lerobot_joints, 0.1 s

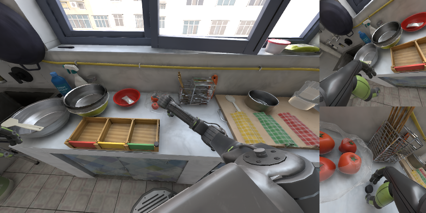R joints 33 28 -33 87 1 -104 88, 525 -333 25, 0 -1 -100, 35 -94 1, 37, tips 15 21 124, 24 73 125, 7 73 125, -10 40 66, -22 39 59. L joints 104 82 -98 116 71 -65 40, 464 373 242, 0 0 -100, -100 -3 0, 34, tips 15 -22 125, 24 -71 126, 6 -71 126, -10 -40 66, -21 -39 60. Torso joints 422. Base. Head -25 45. Camera 96 -33 613, 64 -30 -71, -42 -91 0
{"right_j1.pos": 33.3, "right_j2.pos": 28.4, "right_j3.pos": -32.6, "right_j4.pos": 87.3, "right_j5.pos": 1.5, "right_j6.pos": -104.1, "right_j7.pos": 88.0, "right_grip.pos": 39, "right_thumb_x.pos": 14.7, "right_thumb_y.pos": 21.0, "right_thumb_z.pos": 124.1, "right_index_x.pos": 23.6, "right_index_y.pos": 72.9, "right_index_z.pos": 125.3, "right_middle_x.pos": 6.7, "right_middle_y.pos": 73.4, "right_middle_z.pos": 125.3, "right_ring_x.pos": -9.8, "right_ring_y.pos": 39.8, "right_ring_z.pos": 65.6, "right_little_x.pos": -21.6, "right_little_y.pos": 38.9, "right_little_z.pos": 59.5, "left_j1.pos": 104.0, "left_j2.pos": 81.8, "left_j3.pos": -97.7, "left_j4.pos": 115.8, "left_j5.pos": 71.4, "left_j6.pos": -64.9, "left_j7.pos": 40.1, "left_grip.pos": 35, "left_thumb_x.pos": 15.0, "left_thumb_y.pos": -22.2, "left_thumb_z.pos": 124.6, "left_index_x.pos": 23.9, "left_index_y.pos": -70.5, "left_index_z.pos": 125.7, "left_middle_x.pos": 6.3, "left_middle_y.pos": -71.1, "left_middle_z.pos": 125.6, "left_ring_x.pos": -9.9, "left_ring_y.pos": -40.2, "left_ring_z.pos": 65.9, "left_little_x.pos": -21.1, "left_little_y.pos": -38.6, "left_little_z.pos": 59.8, "t1.pos": 421.9, "forward.pos": 0.0, "left.pos": 0.0, "turn_left.pos": 0.0, "pan.pos": -24.9, "tilt.pos": 45.0}

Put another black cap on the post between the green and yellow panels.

{"right_j1.pos": 33.0, "right_j2.pos": 28.2, "right_j3.pos": -32.7, "right_j4.pos": 86.6, "right_j5.pos": 1.2, "right_j6.pos": -103.2, "right_j7.pos": 88.2, "right_grip.pos": 38, "right_thumb_x.pos": 14.8, "right_thumb_y.pos": 20.9, "right_thumb_z.pos": 124.1, "right_index_x.pos": 23.6, "right_index_y.pos": 73.1, "right_index_z.pos": 125.3, "right_middle_x.pos": 6.7, "right_middle_y.pos": 72.4, "right_middle_z.pos": 125.3, "right_ring_x.pos": -9.8, "right_ring_y.pos": 39.7, "right_ring_z.pos": 65.6, "right_little_x.pos": -21.3, "right_little_y.pos": 38.9, "right_little_z.pos": 58.8, "left_j1.pos": 104.0, "left_j2.pos": 81.8, "left_j3.pos": -97.7, "left_j4.pos": 115.8, "left_j5.pos": 71.4, "left_j6.pos": -64.9, "left_j7.pos": 40.1, "left_grip.pos": 35, "left_thumb_x.pos": 15.1, "left_thumb_y.pos": -22.1, "left_thumb_z.pos": 124.6, "left_index_x.pos": 23.9, "left_index_y.pos": -70.5, "left_index_z.pos": 125.7, "left_middle_x.pos": 6.3, "left_middle_y.pos": -71.1, "left_middle_z.pos": 125.6, "left_ring_x.pos": -9.9, "left_ring_y.pos": -40.1, "left_ring_z.pos": 65.9, "left_little_x.pos": -20.8, "left_little_y.pos": -38.6, "left_little_z.pos": 59.8, "t1.pos": 421.9, "forward.pos": 0.0, "left.pos": 0.0, "turn_left.pos": 0.0, "pan.pos": -24.9, "tilt.pos": 45.0}
